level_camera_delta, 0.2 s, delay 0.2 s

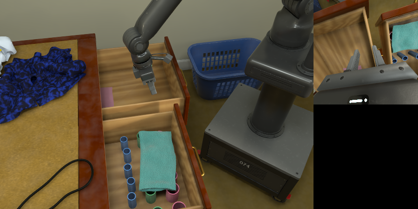R -16 778 825, 23 97 5, 18 0 -98, 40. Camera 977, 0 73 69, 100 0 0

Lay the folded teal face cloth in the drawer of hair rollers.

R521509503503500481500
